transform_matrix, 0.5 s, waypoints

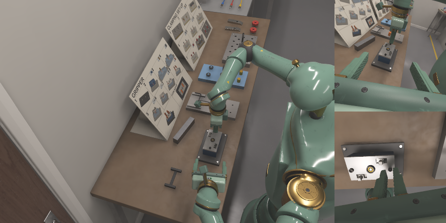R 400 -114 94, 0 0 -100, 18 -98 0, 14. L 366 128 194, 17 -92 -34, -98 -18 -1, 90. Base. Camera 244 732 1219, 27 -59 -76, -94 -33 -7
right matrix: 0.984 0.180 0.005 0.400 0.180 -0.984 0.000 -0.114 0.005 0.001 -1.000 0.094; gripper: 0.014
left matrix: 0.055 -0.984 0.170 0.366 -0.337 -0.179 -0.924 0.128 0.940 -0.006 -0.342 0.194; gripper: 0.090
base: 0.000 0.000 0.000

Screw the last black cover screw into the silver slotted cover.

right matrix: 0.251 0.968 0.002 0.400 0.968 -0.251 0.004 -0.114 0.005 0.001 -1.000 0.094
